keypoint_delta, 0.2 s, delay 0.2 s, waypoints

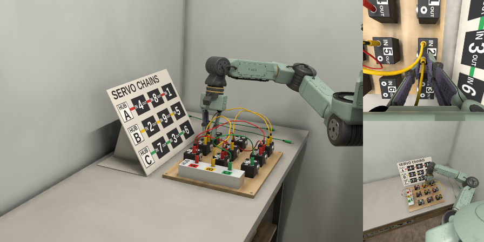R 120 529 1515, -8 98 -16, -91 0 41, 15. Base. Camera 604, 1 30 95, 100 -3 0

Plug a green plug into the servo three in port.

R500495500506500498494500503 B500500500
